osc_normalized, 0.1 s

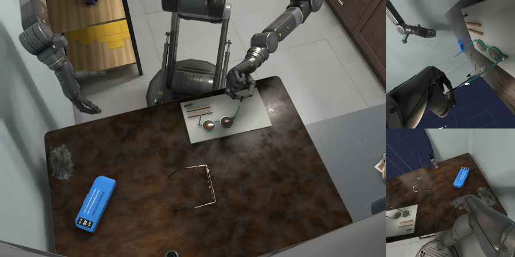R 477 -216 185, -29 68 -68, 93 4 -36, 96, tips 15 -12 123, 21 106 124, 4 106 125, -13 107 122, -28 104 102. L 415 222 163, 96 26 -11, -26 96 -3, 0, tips 18 -37 106, 19 -53 108, 7 -44 64, -10 -41 58, -22 -41 53. Base. Camera 966 149 1019, -44 -6 -89, -16 99 1

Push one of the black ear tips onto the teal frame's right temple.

[0.002, 0.002, -0.001, 0.000, 0.000, 0.000, -1.00, 0.000, 0.000, 0.000, 0.000, 0.000, 0.000, 0.000, 0.000, 0.000, 0.000, 0.000, 0.000, 0.000, 0.000, 0.000, 0.002, 0.000, -0.012, -0.006, 0.007, 0.000, 1.00, 0.000, 0.000, 0.000, 0.000, 0.000, 0.000, 0.000, 0.000, 0.000, 0.000, 0.000, 0.000, 0.000, 0.000, 0.000, 0.000, 0.000, 0.000]
